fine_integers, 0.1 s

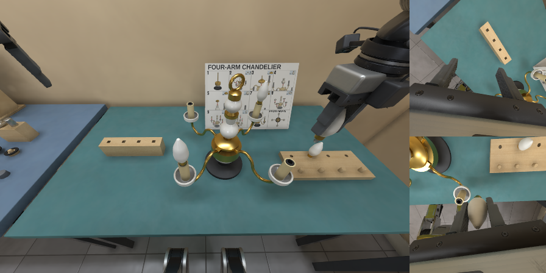R 337 -261 281, 0 0 -100, 20 -98 0, 33. L 365 353 356, 20 8 -98, 64 -77 7, 76. Base. Head 0 46. Camera 120 0 477, 70 0 -72, 0 -100 0
33746,-26118,28128,31241,3102,39,3315,36479,35331,35649,-29266,-10646,-3459,7582,0,0,0,-14,7999

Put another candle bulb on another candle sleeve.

32659,-23716,27928,30517,7423,-93,0,36494,35337,35648,-29269,-10646,-3463,7582,-16,1,1,7,7969
